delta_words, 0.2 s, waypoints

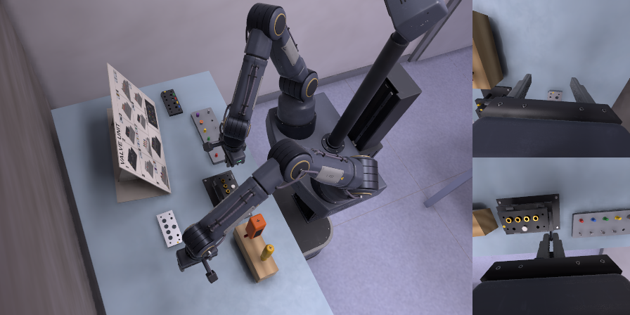R 123 1198 662, 0 100 1, -42 -1 91, 7. L 26 1217 315, 0 100 0, -91 0 -41, 80. Base. Camera 1349, 11 86 49, 99 -12 0

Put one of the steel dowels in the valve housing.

R right 18 near 44 tipaway 0 close 7 L right 0 tipaway 0 B500500500
